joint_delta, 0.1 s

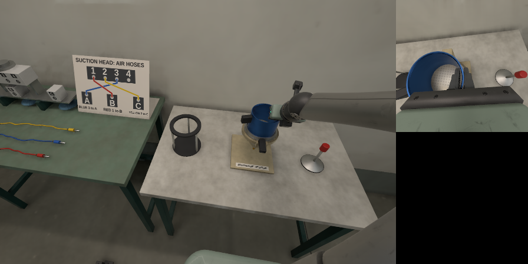R joints 62 33 67 118 -81 24 62, 605 -64 1000, 63 -1 -77, -2 -100 -1, 9. Torso joints 495. Base. Camera 12 163 1507, 68 11 -73, 16 -99 0

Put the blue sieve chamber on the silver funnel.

R507502507500511499491491 B500500500
